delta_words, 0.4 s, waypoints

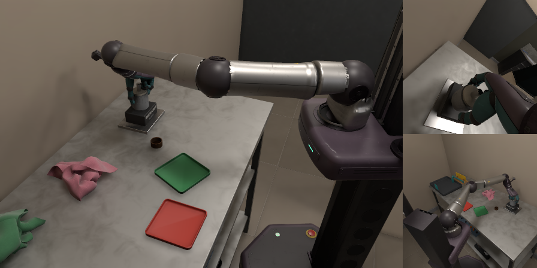R -208 656 1070, 0 100 0, 46 0 89, 67, tips 15 6 125, 24 88 125, 7 87 126, -10 40 61, -22 40 55. Base. Camera 766, 1 61 79, 100 -2 0

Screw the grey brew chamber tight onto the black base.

R right 1 up 1 ccw 49 close 1t500500500i500499500m500501500r500500503l500500503 B500500500
